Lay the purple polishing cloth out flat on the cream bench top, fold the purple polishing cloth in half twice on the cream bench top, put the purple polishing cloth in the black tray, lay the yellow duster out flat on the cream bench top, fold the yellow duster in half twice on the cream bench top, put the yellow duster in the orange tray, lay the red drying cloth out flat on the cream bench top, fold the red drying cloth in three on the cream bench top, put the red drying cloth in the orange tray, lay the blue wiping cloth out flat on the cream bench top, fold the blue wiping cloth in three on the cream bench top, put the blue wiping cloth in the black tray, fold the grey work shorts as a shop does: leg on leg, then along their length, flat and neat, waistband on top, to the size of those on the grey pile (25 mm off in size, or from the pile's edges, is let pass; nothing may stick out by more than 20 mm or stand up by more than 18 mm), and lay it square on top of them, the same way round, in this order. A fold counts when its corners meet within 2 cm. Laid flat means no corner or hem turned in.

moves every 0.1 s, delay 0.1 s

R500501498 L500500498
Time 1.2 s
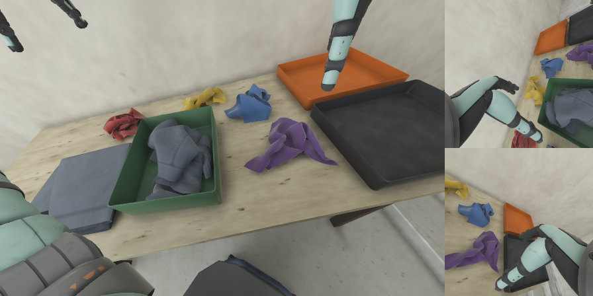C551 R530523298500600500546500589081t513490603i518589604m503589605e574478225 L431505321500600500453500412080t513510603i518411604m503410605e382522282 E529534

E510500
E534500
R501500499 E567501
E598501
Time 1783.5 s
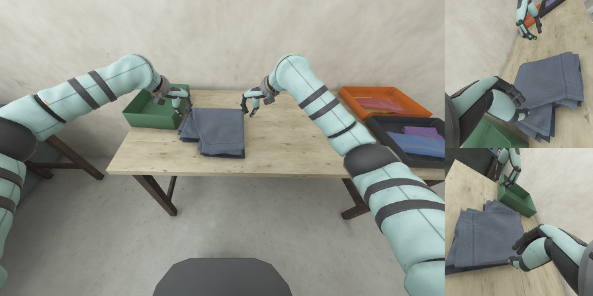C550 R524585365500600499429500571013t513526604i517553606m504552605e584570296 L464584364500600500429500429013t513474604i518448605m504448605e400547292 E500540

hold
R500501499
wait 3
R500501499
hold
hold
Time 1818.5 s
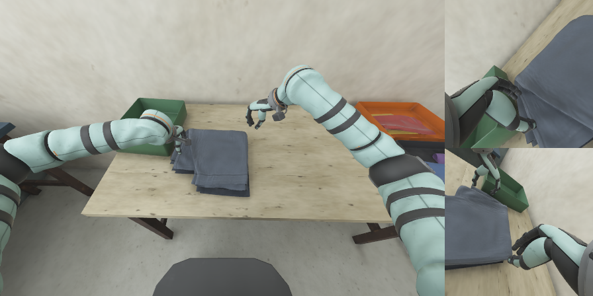C550 R528587350500600500428501570010t513528605i518551605m504551605e596571290 L461607343500600500500500400054t513494604i518427605m503427605e393558286 E500540

L500514498
L499513499
L499512499
L500510499
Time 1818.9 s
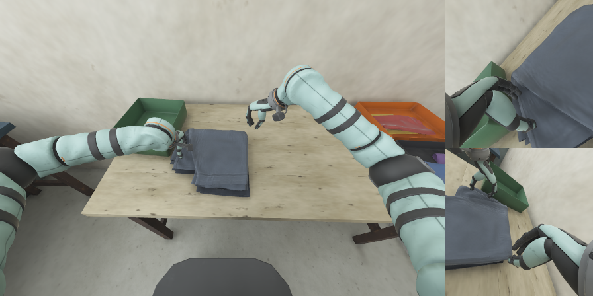C550 R528587350500600500428501570010t513528605i518551605m504551605e596571290 L460612342500600500501500400054t513494604i518427605m503427605e393561285 E500540

L500507500
L500504500
hold
hold
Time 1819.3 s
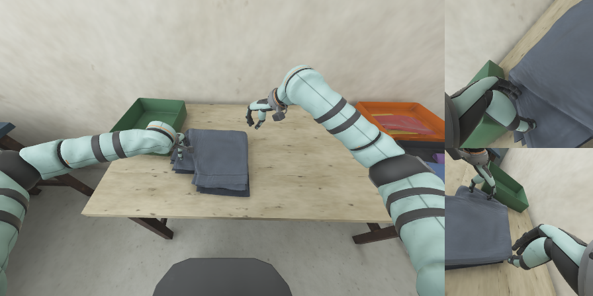C550 R528587350500600500428501570010t513528605i518551605m504551605e596571290 L460615342500600500501500400054t513494604i518427605m503427605e394563285 E500540

hold
L500501499
L500502499
L501503499
hold
L500502499
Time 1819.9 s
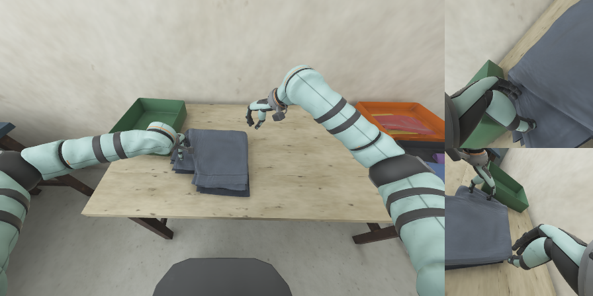C550 R528587350500600500428501570010t513528605i518551605m504551605e596571290 L461616342500600500501500400054t513494604i518427605m503427605e394563285 E500540

hold
L500502499
L500502499
L500502499
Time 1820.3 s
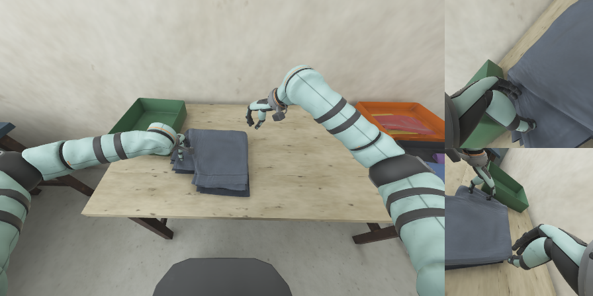C550 R528587350500600500428501570010t513528605i518551605m504551605e596571290 L461616342500600500501500400054t513494604i518427605m503427605e394564285 E500540

L500502499
L500502499
hold
Lm501500500
hold
Lm501499500
L499502500
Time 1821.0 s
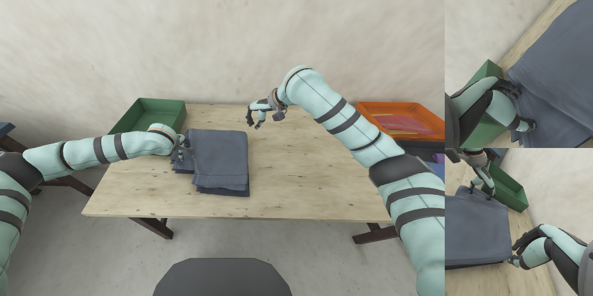C550 R528587350500600500428501570010t513528605i518551605m504551605e596571290 L461617342500600500501500400054t513494604i518427605m504427605e394564285 E500540

L499502502500501500500
L499501503
L499502503500501500500m500499501
L498502503500502500500t500500501
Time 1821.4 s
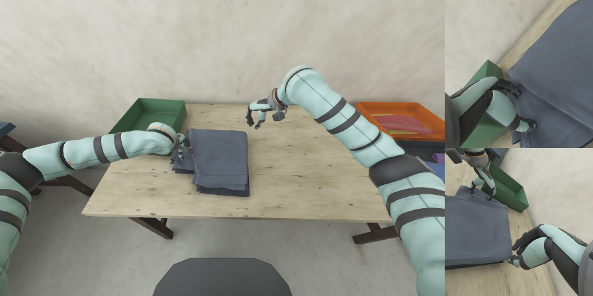C550 R528587350500600500428501570010t513528605i518551605m504551605e596571291 L460617344500600500500500400054t513495604i518428605m504427605e394564285 E500540

L498502502t500499501
L498502502500501500500i500498500m499498500
L498502503m499497500
L498502503500502501500t500501500i500501500m499500500
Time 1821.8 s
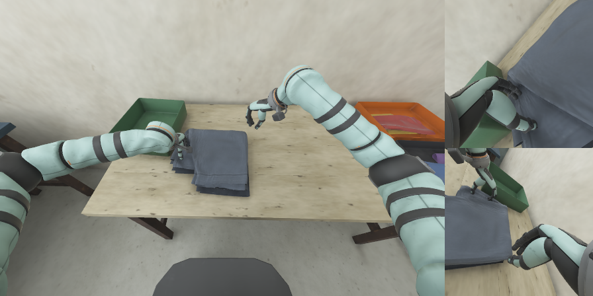C550 R528587350500600500428501570010t513528605i518551605m504551605e596571291 L460617345500600500498500400055t513495605i518428605m504428605e393564285 E500540

L499502503t500494500i500506500m500503500
L499502503500501500500t500486499i500510499m500505499
L498502503500501500500t500480498i500513499m500506499
Lt500486498i500509499m500506499
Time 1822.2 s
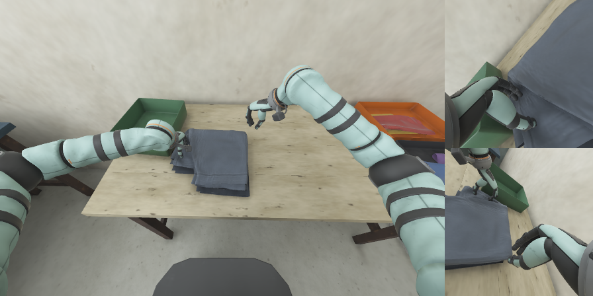C550 R528587350500600500428501570010t513528605i518551605m504551605e596571290 L459617346500600499496499400043t514489605i518435605m503433604e394564285 E500540

Li500507500m500507500
Lt499498500m500506501
Lt499500500
Lm500504500
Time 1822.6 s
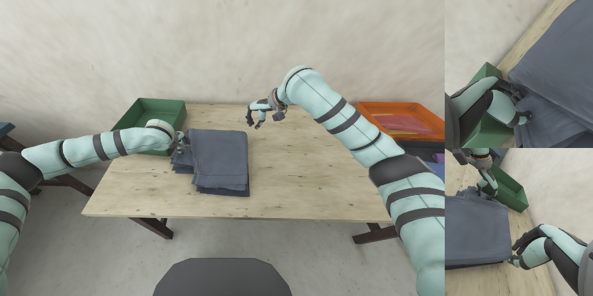C550 R528587350500600500428501570010t513528605i518551605m504551605e596571290 L459617346500600500495500400026t514480604i518442605m503440605e394564285 E500540

L500501499t499501500m500503500
L500499499t499502500i500499500m500501500
L500496499501501500500t499503501i500496501m500497501
L500492499t499504501i500494501m500495501
L501490498m500495500
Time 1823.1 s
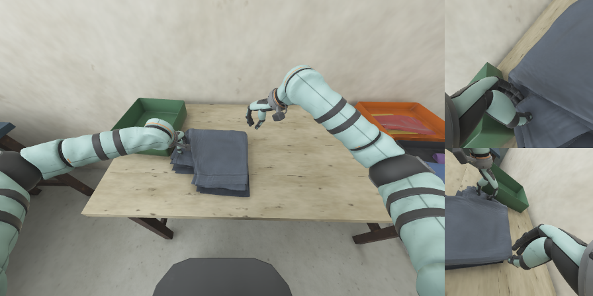C550 R528587350500600500428501570010t513528605i518551605m504551605e596571290 L459616346499600500495500400028t513482604i518441605m503441605e393563285 E500540

L501489498t500501500
L500489500500501500500
L500489502500503500500
L500489504500505500500
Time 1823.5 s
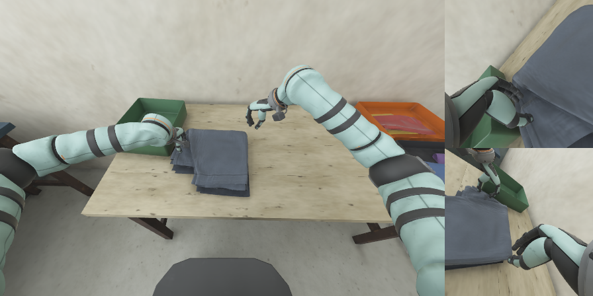C550 R528587350500600500428501570010t513528605i518551605m504551605e596571290 L459611346500600501494501400035t513484604i518437606m503437605e393561285 E500540

L500490504500506500500
L500491504500506499500
L500492504500505500500
L500494502500504500500
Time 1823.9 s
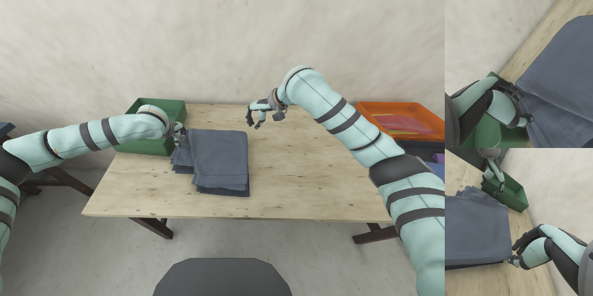C550 R528587350500600500428501570010t513528605i518551605m504551605e596571290 L459606348500600500485500401035t513484604i518437606m503437605e392558285 E500540

hold
L499500500
hold
hold
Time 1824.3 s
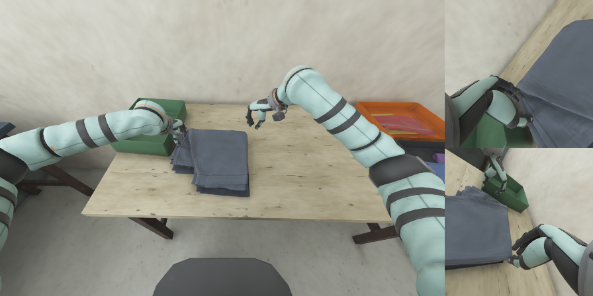C550 R528587350500600500428501570010t513528605i518551605m504551605e596571290 L459604349500600500482500402035t513484604i518437606m503437605e392557285 E500540

L501502500t500496500i500505500m500503500
L501503501t500495500i500506500m500505500
L501505502t500495500i500507500m500505500
L501506503500501500500t500496500i500507500m500505500
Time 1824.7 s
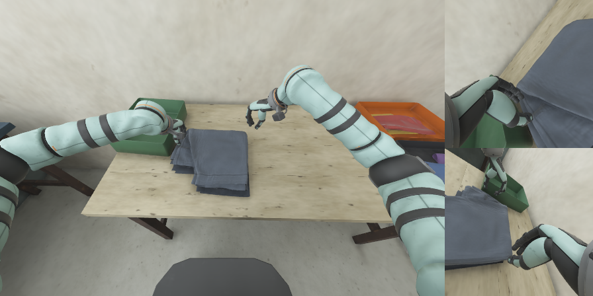C550 R528587350500600500428501570010t513528605i518551605m504551605e596571290 L459605350500600500482500402029t513482604i518441606m503439605e392557285 E500540

L501506503t500496500i500507500m500505500
L501506504501501501500t500496500i500507499m500505500
L502506504t500496500i500506499m500505500
L502506503500501500500t500496500m500505500
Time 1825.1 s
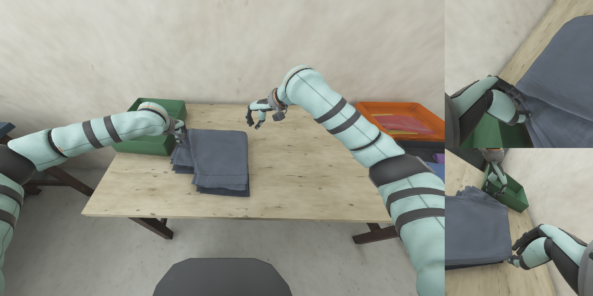C550 R528587350500600500428501570010t513528605i518551605m504551605e596571290 L460608352499600500481500402017t513477604i518449606m503445605e394559286 E500540

L501506502t500496500m500505500
L500507500t500495500m500504500
L500508499t500497500i500499500m500501500
L500509499t500495498i500503499m500502499
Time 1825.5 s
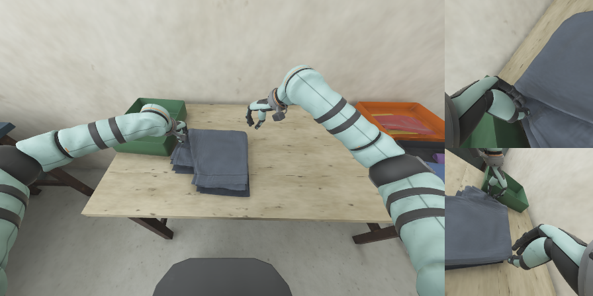C550 R528587350500600500428501570010t513528605i518551605m504551605e596571290 L460610353499600500480500402007t513472605i518453605m503451605e395561286 E500540

L500510499t500498500i500500501m500501500
L500509499t500494498i500502499m500502499
L500507499t501488496i499506497m500504498
L500505499t500501500i500499500m500500501
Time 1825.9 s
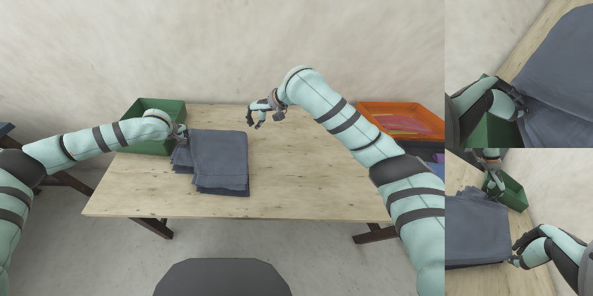C550 R528587350500600500428501570010t513528605i518551605m504551605e596571290 L460614353500600500480500402000t513466603i518455604m503453605e395563286 E500540

Lt500504502m500499501
Lt500505502m500498501
hold
hold
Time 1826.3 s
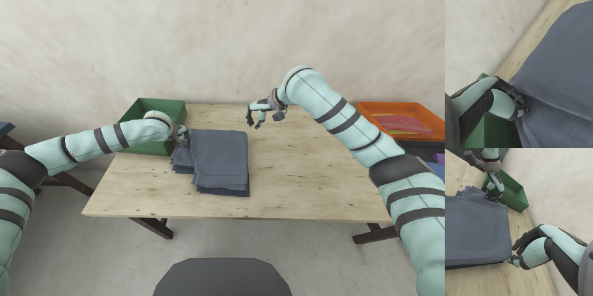C550 R528587350500600500428501570010t513528605i518551605m504551605e596571290 L460615353499600500480500402003t513468604i518453605m503453605e395564286 E500540

L501501499
L500502499
L500502499
L500502499
L500502499
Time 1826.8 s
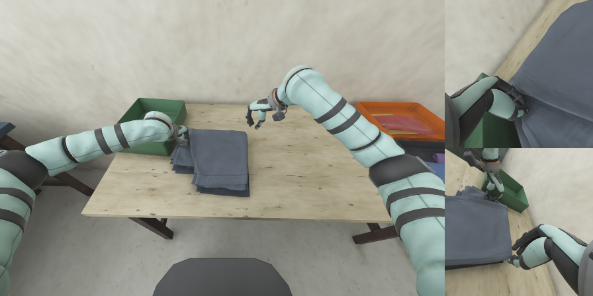C550 R528587350500600500428501570010t513528605i518551605m504551605e596571290 L460616353499600500480500402003t513469604i518453605m503453605e395564286 E500540

L500502499
L500502499
L500502499
hold
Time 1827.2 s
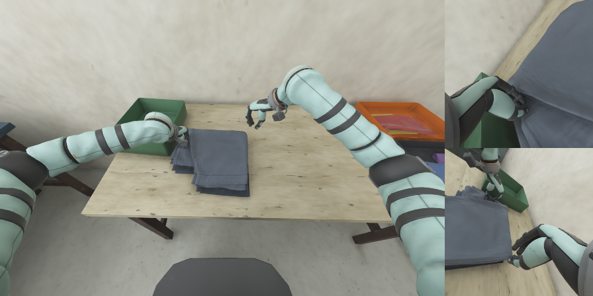C550 R528587350500600500428501570010t513528605i518551605m504551605e596571290 L460616353500600500480500402003t513469604i518453605m503453605e395564286 E500540

L500502499
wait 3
L500502501500501500500
L500502502
L499501503500501500500i500499501
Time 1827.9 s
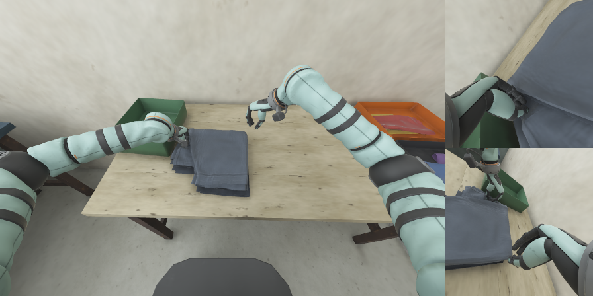C550 R528587350500600500428501570010t513528605i518551605m504551605e596571290 L460617354500600500479500402003t513469605i518453605m503453605e395565286 E500540

L499501503m500499501
L499502503500501500500
L499502503500501500500t499499500i500498501
L499502503500501500500
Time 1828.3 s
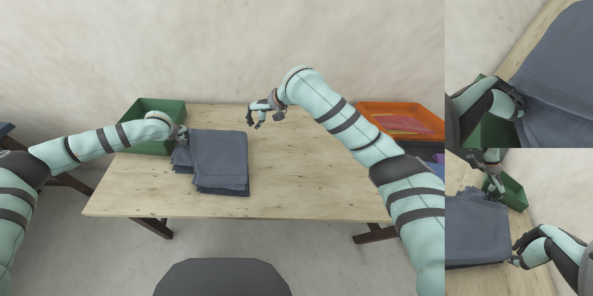C550 R528587350500600500428501570010t513528605i518551605m504551605e596571290 L460617355500600500477500403003t513470605i518454605m504453605e396565287 E500540

L499502504500501500500m500498501
L498502504500501500500
L498502503501502500500i500497500
L499502503
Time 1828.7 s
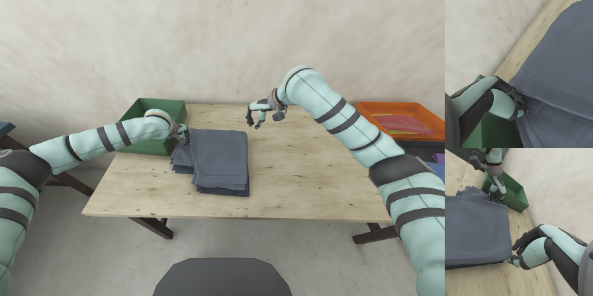C550 R528587350500600500428501570010t513528605i518551605m504551605e596571291 L460617357500600500475500403003t513469605i518454605m504453605e396565287 E500540

L499502503500501500500
L498502503t499498499m500498500
L498502503500501500500
Li501498500
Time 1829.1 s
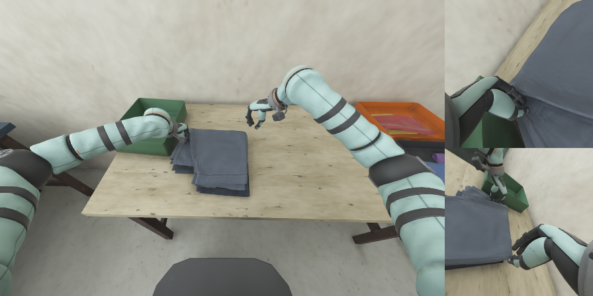C550 R528587350500600500428501570010t513528605i518551605m504551605e596571291 L459617358500600500474500403004t513469605i518452605m504453605e396565287 E500540

hold
Li501498501
Li500498501
Lt500494498i499503499m500501499
L499501501t501489496i499506497m500504498
L499502502t501489496i499507497
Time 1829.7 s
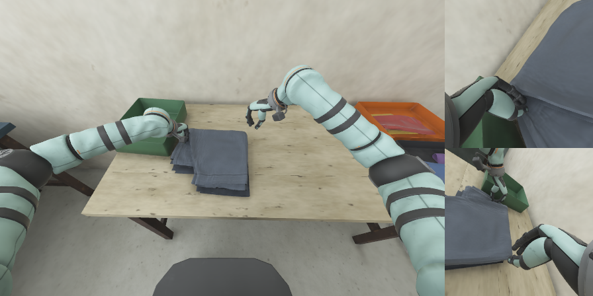C550 R528587350500600500428501570010t513528605i518551605m504551605e596571290 L459617358500600500473500404000t513465603i518453605m504453604e397565287 E500540

L499501502500501500500t501491497i500506498m500503499
L499501501
L499501501t501494498i500504499
L499501502500501500500t501496498m500501500
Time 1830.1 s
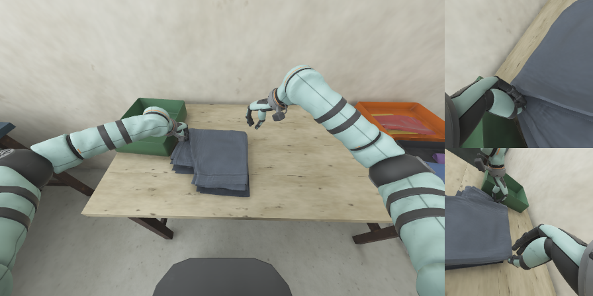C550 R528587350500600500428501570010t513528605i518551605m504551605e596571290 L459617359500600500473500404000t513461602i518456604m504455603e397565287 E500540

L499502502t501498499i499502499
L499502502501501500500t501500500i499500500m500500501
L499501502t501501501i500499501m500499501
L498501502t500502501i500498501
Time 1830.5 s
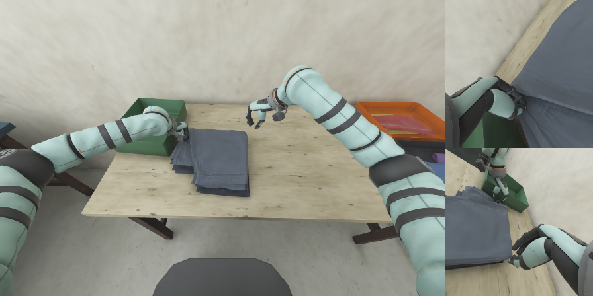C550 R528587350500600500428501570010t513528605i518551605m504551605e596571290 L458617361500600500471500404000t513463603i517456604m504456604e397565288 E500540

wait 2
Lt500501501
Lt500502501i500498501m500499501
L499499499t500504501i500496501m500497501
L499496499500501501500t500508501i500494501m500494501
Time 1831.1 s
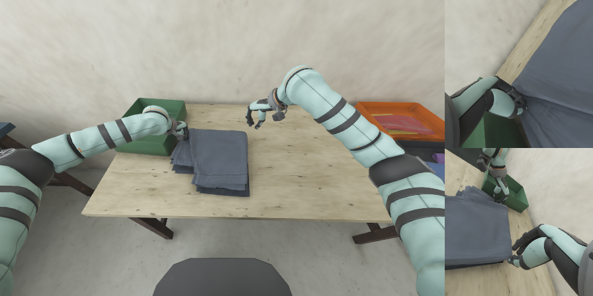C550 R528587350500600500428501570010t513528605i518551605m504551605e596571290 L458617361500600500471500404000t513464604i517455605m504454605e397565288 E500540

L500492499t500508500i500494500m500494500
L500490498500500500500i500495500
L499489497
L499489498
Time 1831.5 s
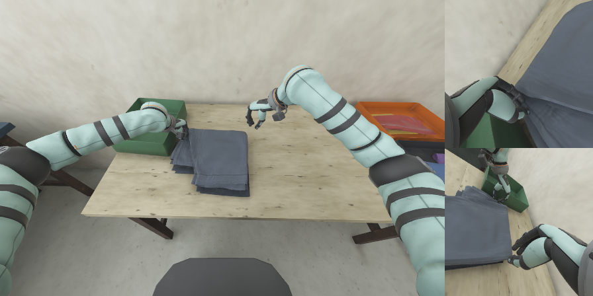C550 R528587350500600500428501570010t513528605i518551605m504551605e596571290 L458613361500600500470500404011t513472604i517448605m504448605e397563287 E500540

L499489498
L499489495500502500500
L497487487500507500500
L496485481500510500500
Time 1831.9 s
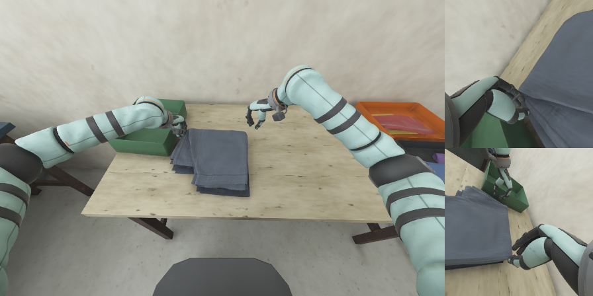C550 R528587350500600499428501570010t513528605i518551605m504551605e596571290 L457608359499600501468500405013t513473604i517447605m504448605e395560287 E500540

L496484479499511500500
L495483480499512500500
L495483480500512500500
L496484479500512500500
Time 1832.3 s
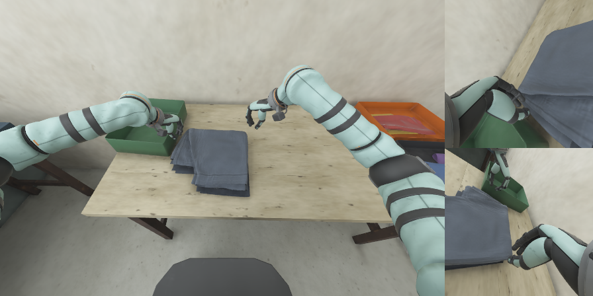C550 R528587350500600500428501570010t513528605i518551605m504551605e596571290 L455600350499600501452500412013t513473604i517447605m504448605e389555282 E500540

L496484479499512500500
L497485481499511500500
L498489485499508500500
L498493489499506500500
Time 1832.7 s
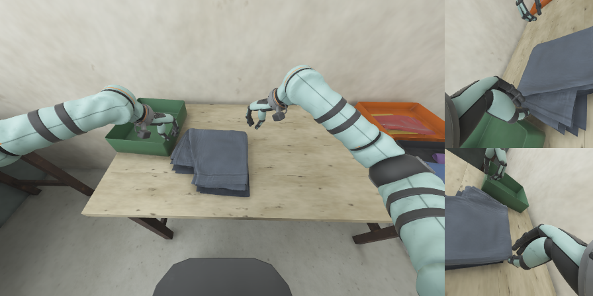C550 R528587350500600500428501570010t513528605i518551605m504551605e596571290 L454593342499600501438500422013t513473604i517447605m504448605e383550277 E500540

hold
L500500498
hold
hold
L501504498500499500500t499497500i500504500m500504500
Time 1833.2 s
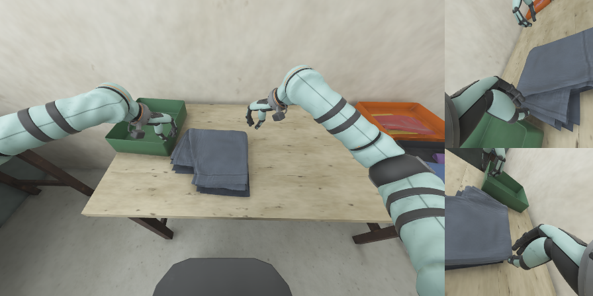C550 R528587350500600500428501570010t513528605i518551605m504551605e596571290 L453592340499600500435499424013t513473604i517447605m504448605e382549275 E500540

L503508497500497500500m500505500
L504512495501496500500t500497500i500504500m500504500
L505516494501496500500m500501500
L506517494500495500500t501492498i500505498m500502499
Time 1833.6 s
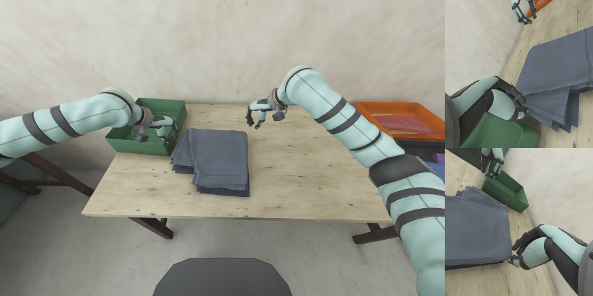C550 R528587350500600500428501570010t513528605i518551605m504551605e596571290 L454595339499600500438500421006t513470604i517451605m504452605e382550275 E500540

L505517495500495499500t500501500i500501500m500501500
L505517494500495500500t500495498i500504499m500503499
L506517494500495500500t499502501i500499501m500499500
L506517494500495500500t500497499i500501499m500501499
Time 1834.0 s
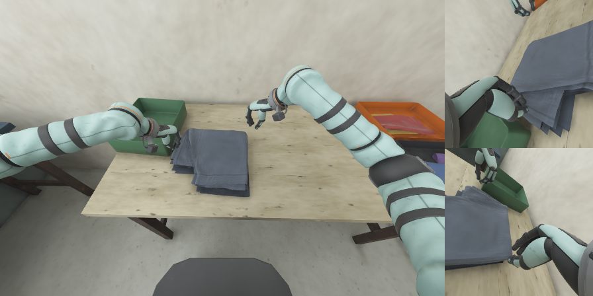C550 R528587350500600500428501570010t513528605i518551605m504551605e596571290 L457602337500600500444500417001t513467603i517454605m504454605e383554276 E500540

L506516494500495500500t501491497i500505498m500503499
L504513496t500501500i500499500m500499500
L501511498t501497499i500503499m500501500
L499509499t500505502i500498501m500497501
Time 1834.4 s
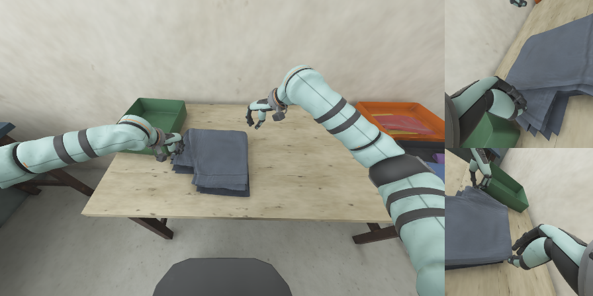C550 R528587350500600500428501570010t513528605i518551605m504551605e596571290 L459609335500600500450500414000t513464602i518455604m504455604e384559276 E500540

L500509499i500498501
L500509499
L500507499
L500506499
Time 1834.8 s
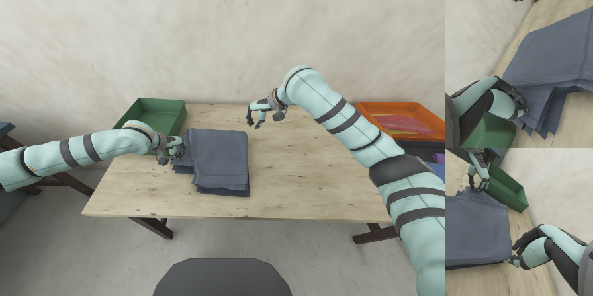C550 R528587350500600500428501570010t513528605i518551605m504551605e596571290 L459613335500600500450500414002t513468604i518453605m504453605e384561276 E500540

L500505500
hold
hold
L500500499501499500500
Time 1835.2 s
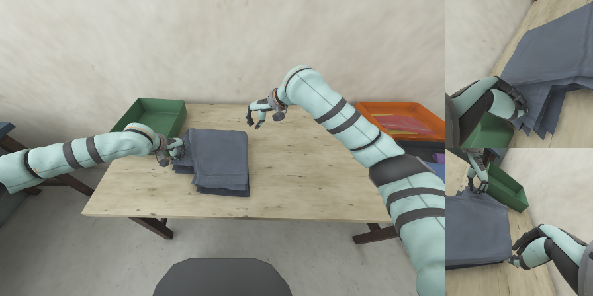C550 R528587350500600500428501570010t513528605i518551605m504551605e596571290 L459615335500600500449500414003t513469604i518453605m504452605e384562276 E500540

hold
L500501499500500500500
hold
hold
hold
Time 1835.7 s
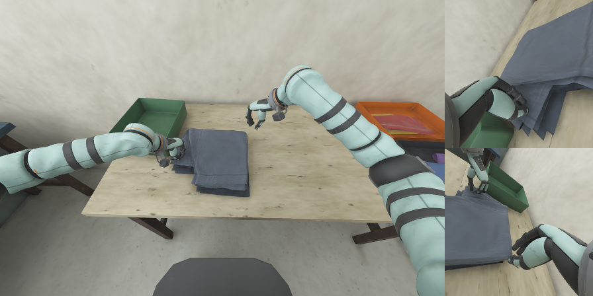C550 R528587350500600500428501570010t513528605i518551605m504551605e596571290 L459615335500600500450500413003t513469604i518453605m504452605e384562276 E500540

hold
L500502499
L500503499
L500503499
L500503499
hold
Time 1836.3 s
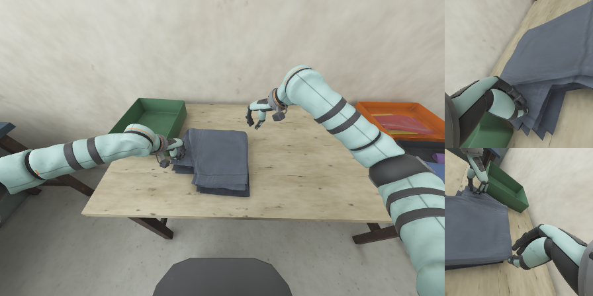C550 R528587350500600500428501570010t513528605i518551605m504551605e596571290 L459616335500600500450500413003t513469604i518453605m504452605e384563276 E500540

L500502499
L501503499
L501503499
L500502499
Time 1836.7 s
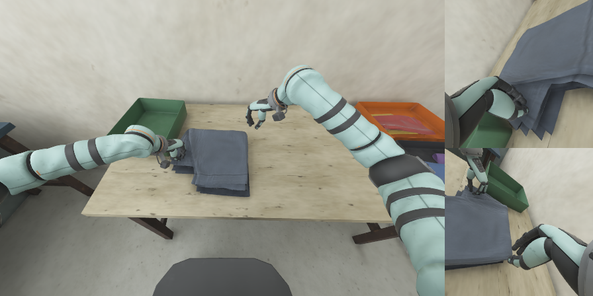C550 R528587350500600500428501570010t513528605i518551605m504551605e596571290 L459617335500600500450500413003t513469604i518453605m504453605e384563276 E500540

L500502499
hold
Li500499501m500500501
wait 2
L499502500i500498500
L498503501
L497502501
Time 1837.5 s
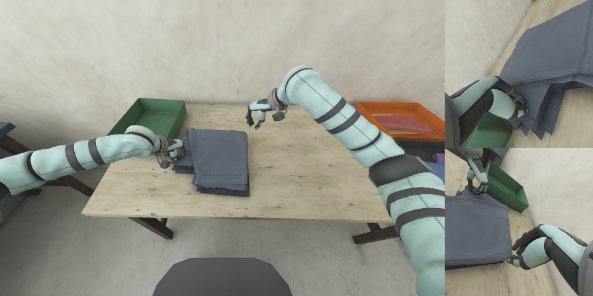C550 R528587350500600500428501570010t513528605i518551605m504551605e596571291 L458617336500600500450500413003t513469604i518453605m504453605e384563276 E500540

L496502501t500500501
L496503502i501498501
L496502502
L496502501500500500500t498500500
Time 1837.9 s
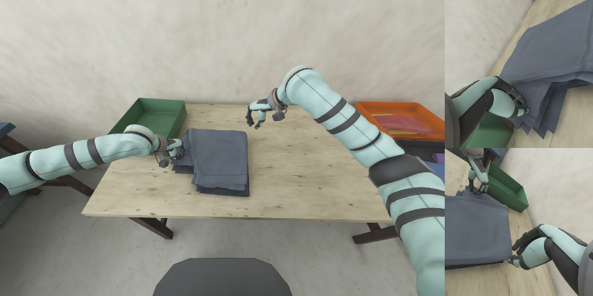C550 R528587351500600500428501570010t513528605i518551605m504551605e596571291 L457617337500600500450500413003t514469605i518452605m504453605e384563276 E500540

L496503501i500499500m499499500
L496503502
L496503502t497501500
L495502502t497502499m500499500
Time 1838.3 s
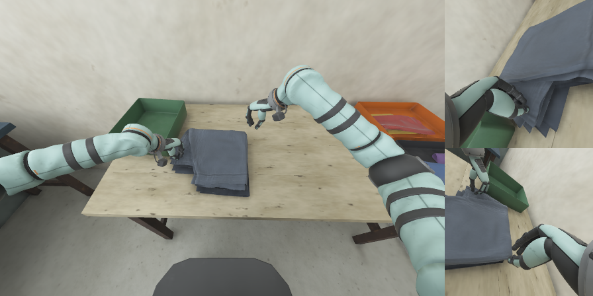C550 R528587351500600500428501570010t513528605i518551605m504551605e596571291 L456617337500600500450500413003t514468605i518452605m503453605e383563275 E500540

L495502501i499500500
Lt497502499
L499502500t497502500
Lt499501500i500501500
Lt501494498i500505498m501502499
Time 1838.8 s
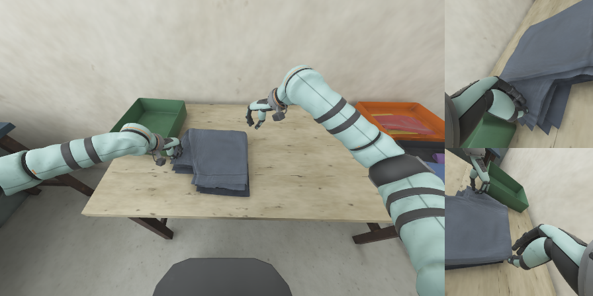C550 R528587350500600500428501570010t513528605i518551605m504551605e596571290 L455617338500600500450500413004t512469604i517452605m503452605e383562275 E500540

Lt502491497i500507497m501503498
L499500500t501494498i500504498m500502499
L500496499t500502501i500498501m500499501
L501493499t500507503i500495502m500496502
